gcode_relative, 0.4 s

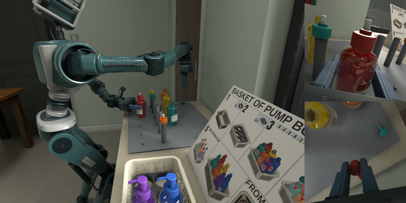R 586 -306 984, 0 0 -100, 78 63 0, 19. L 339 -227 895, 51 -86 0, -86 -51 0, 53. Base. Camera -114 -1010 1241, 52 78 -34, 82 -57 -4

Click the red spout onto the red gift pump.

T1 G91 G1 X-27.7 Y8.8 Z7.3 A0.1 B-0.2 C-14.8 S0.2
T2 G91 G1 X0.0 Y0.0 Z0.0 A0.0 B0.0 C0.0 S43.0
